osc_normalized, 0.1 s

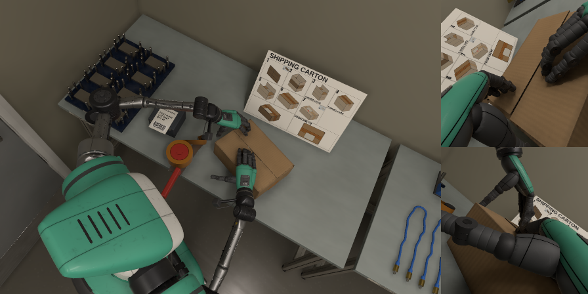R 525 81 894, 41 52 -75, 46 59 67, 80, tips 119 14 59, 22 109 123, 2 110 125, -12 109 121, -29 103 102. L 572 197 931, 13 -8 -99, -84 51 -15, 96, tips 15 13 123, 22 -99 126, 4 -107 126, -12 -107 122, -28 -104 102. Base. Camera 105 -218 2122, 30 30 -91, 82 -57 8

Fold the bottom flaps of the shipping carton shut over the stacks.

[0.000, 0.000, 0.000, 0.000, 0.000, 0.000, -0.63, 0.000, 0.000, 0.000, 0.000, 0.000, 0.000, 0.015, 0.005, -0.004, 0.000, 0.000, 0.000, 0.000, 0.000, 0.000, 0.000, 0.000, 0.000, 0.000, 0.000, 0.000, -0.79, 0.000, 0.000, 0.000, -0.006, -0.001, -0.002, 0.000, 0.000, 0.000, 0.000, 0.000, 0.000, 0.000, 0.000, 0.000, 0.000, 0.000, 0.000]
